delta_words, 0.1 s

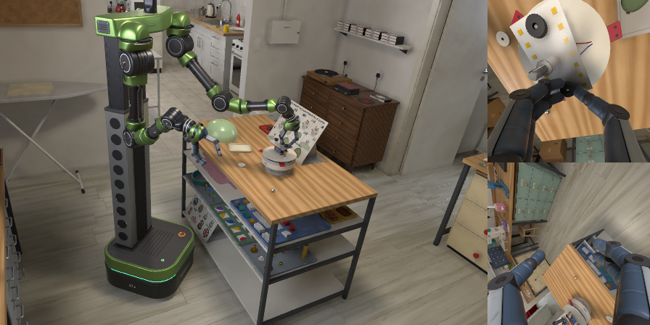R -75 768 1480, 56 78 -29, -75 62 22, 72, tips 0 -45 145, 12 44 147, -12 44 147. L 321 908 1980, -8 100 0, 99 8 8, 13, tips 0 16 144, 12 -15 146, -12 -13 145. Base. Camera 1093, 4 47 88, 100 -9 0

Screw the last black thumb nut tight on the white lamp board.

R left 1 tipaway 0 open 1t500500500i500500500m500500500 L right 1 up 1 away 1 cw 10 tipright 1 close 13t500484493i500512496m500511496 B500500500
